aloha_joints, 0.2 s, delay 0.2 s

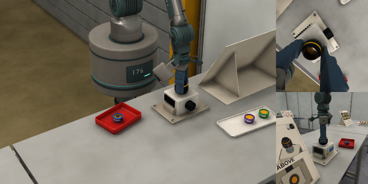R joints 2 30 119 1 30 138, 501 -10 111, 1 1 -100, 64 -77 0, 55. Torso joints 255. Base. Camera 1738 -910 1082, -73 42 -54, 50 86 -1
[0.028, 0.529, 2.071, 0.015, 0.532, 2.406, 0.61, 0.255, 0.000, 0.000, 0.000]

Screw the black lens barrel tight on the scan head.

[0.042, 0.522, 2.096, -0.001, 0.520, 2.697, 0.50, 0.255, 0.000, 0.000, -0.001]
